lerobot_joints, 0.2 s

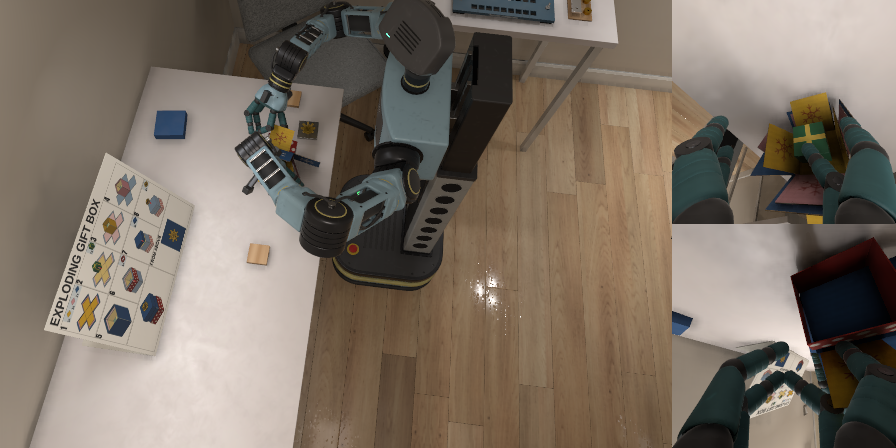R joints 52 32 -54 123 55 -71 -76, 449 45 918, 38 64 -67, -87 49 -2, 47, tips 18 -2 129, 19 61 129, -19 6 129, -19 -6 129. L joints -36 135 36 122 -48 61 15, 375 164 897, -12 -22 -97, 86 -50 0, 112, tips 18 66 131, 19 -66 131, -19 -66 131, -19 29 137. Torso joints 586. Base. Camera 171 764 2118, 2 -37 -93, -99 -12 2
{"right_j1.pos": 52.4, "right_j2.pos": 31.5, "right_j3.pos": -54.4, "right_j4.pos": 123.5, "right_j5.pos": 55.2, "right_j6.pos": -70.6, "right_j7.pos": -75.6, "right_grip.pos": 42, "right_thumb_x.pos": 18.2, "right_thumb_y.pos": -2.4, "right_thumb_z.pos": 128.6, "right_index_x.pos": 18.6, "right_index_y.pos": 60.7, "right_index_z.pos": 128.7, "right_middle_x.pos": -18.6, "right_middle_y.pos": 6.2, "right_middle_z.pos": 129.2, "right_ring_x.pos": -18.6, "right_ring_y.pos": -6.2, "right_ring_z.pos": 128.9, "left_j1.pos": -35.7, "left_j2.pos": 134.6, "left_j3.pos": 35.7, "left_j4.pos": 121.6, "left_j5.pos": -47.8, "left_j6.pos": 60.5, "left_j7.pos": 15.3, "left_grip.pos": 100, "left_thumb_x.pos": 18.4, "left_thumb_y.pos": 66.1, "left_thumb_z.pos": 131.1, "left_index_x.pos": 18.6, "left_index_y.pos": -65.8, "left_index_z.pos": 130.8, "left_middle_x.pos": -18.6, "left_middle_y.pos": -65.9, "left_middle_z.pos": 130.9, "left_ring_x.pos": -18.6, "left_ring_y.pos": 29.1, "left_ring_z.pos": 137.2, "t1.pos": 585.6, "forward.pos": 0.0, "left.pos": 0.0, "turn_left.pos": 0.0}

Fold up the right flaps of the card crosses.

{"right_j1.pos": 52.0, "right_j2.pos": 30.4, "right_j3.pos": -55.0, "right_j4.pos": 123.5, "right_j5.pos": 52.0, "right_j6.pos": -70.5, "right_j7.pos": -72.1, "right_grip.pos": 40, "right_thumb_x.pos": 18.2, "right_thumb_y.pos": -2.5, "right_thumb_z.pos": 128.9, "right_index_x.pos": 18.6, "right_index_y.pos": 58.4, "right_index_z.pos": 130.6, "right_middle_x.pos": -18.6, "right_middle_y.pos": 1.2, "right_middle_z.pos": 127.0, "right_ring_x.pos": -18.6, "right_ring_y.pos": -1.6, "right_ring_z.pos": 127.2, "left_j1.pos": -36.7, "left_j2.pos": 135.9, "left_j3.pos": 36.5, "left_j4.pos": 121.3, "left_j5.pos": -47.5, "left_j6.pos": 60.3, "left_j7.pos": 14.7, "left_grip.pos": 100, "left_thumb_x.pos": 18.0, "left_thumb_y.pos": 66.1, "left_thumb_z.pos": 131.3, "left_index_x.pos": 18.6, "left_index_y.pos": -65.8, "left_index_z.pos": 130.8, "left_middle_x.pos": -18.6, "left_middle_y.pos": -65.9, "left_middle_z.pos": 131.0, "left_ring_x.pos": -18.6, "left_ring_y.pos": 62.4, "left_ring_z.pos": 132.6, "t1.pos": 585.6, "forward.pos": 0.0, "left.pos": 0.0, "turn_left.pos": 0.0}
